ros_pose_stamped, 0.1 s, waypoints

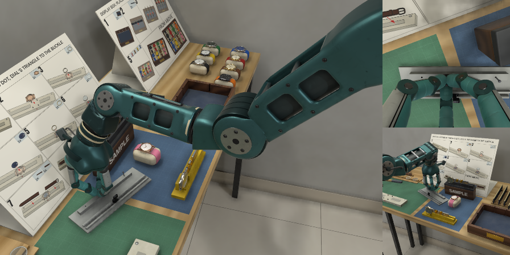R 595 52 36, 0 0 -100, -69 -73 0, 0, tips 0 -8 152, 7 4 152, -6 3 152. Base. Camera 166 464 665, 33 -71 -63, -91 -43 0
pose: {position: {x: 0.5948, y: 0.0518, z: 0.0361}, orientation: {x: 0.930, y: -0.369, z: -0.001, w: 0.000}}
gripper: {position: 0.0000}
thumb: {thumb_x: 0.0000, thumb_y: -0.0078, thumb_z: 0.1518}
index: {index_x: 0.0073, index_y: 0.0042, index_z: 0.1520}
middle: {middle_x: -0.0060, middle_y: 0.0034, middle_z: 0.1521}
base: {forward: 0.0000, left: 0.0000, turn_left: 0.000}

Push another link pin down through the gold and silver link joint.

pose: {position: {x: 0.5904, y: 0.0480, z: 0.0471}, orientation: {x: 0.929, y: -0.369, z: -0.001, w: 0.000}}
thumb: {thumb_x: 0.0000, thumb_y: -0.0059, thumb_z: 0.1504}
index: {index_x: 0.0041, index_y: 0.0017, index_z: 0.1500}
middle: {middle_x: -0.0029, middle_y: 0.0014, middle_z: 0.1502}
base: {forward: 0.0002, left: 0.0000, turn_left: 0.001}
